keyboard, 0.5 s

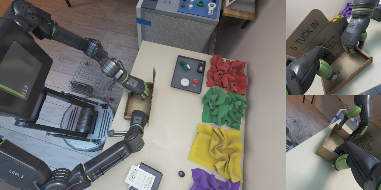R -45 784 168, 0 100 9, 12 -9 99, 5, tips 15 38 123, 20 57 126, 4 58 124, -12 58 121, -28 60 109. L -40 717 279, 3 100 -2, -94 4 33, 50, tips 15 -14 125, 21 -80 126, 4 -80 126, -12 -80 122, -27 -82 109. Base. Camera 1615, -1 93 37, 100 1 0

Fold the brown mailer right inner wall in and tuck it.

R> d2 f1 x5 L> d3 f2 B 87 -4 -2.1
